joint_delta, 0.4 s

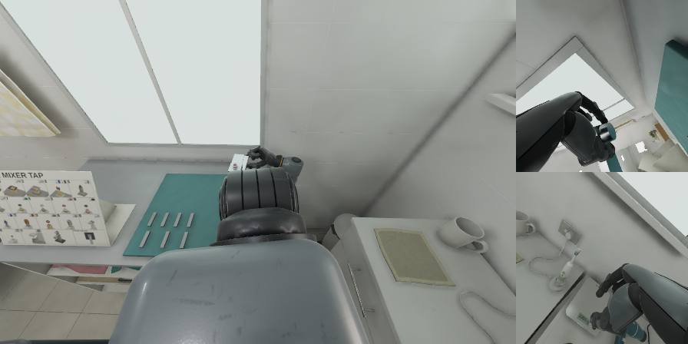R joints 49 60 -49 127 42 -89 74, 560 -137 291, 0 -1 -100, 100 -9 0, 15, tips 17 25 123, 25 68 125, 6 44 75, -13 40 66. L joints 2 15 58 63 -88 -100 21, 52 666 153, -97 -26 0, 25 -95 -19, 21, tips 17 -20 124, 26 -70 126, 6 -45 64, -13 -42 57. Torso joints 727. Base. Head 85 46. Camera 58 81 683, 6 69 -72, 100 -9 0

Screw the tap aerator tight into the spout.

R501500501501501499500501t500500500i500500500m500500500r500501499 L273377331767547696515504t500503500i501496499m500501510r500502509 T499 B500500500
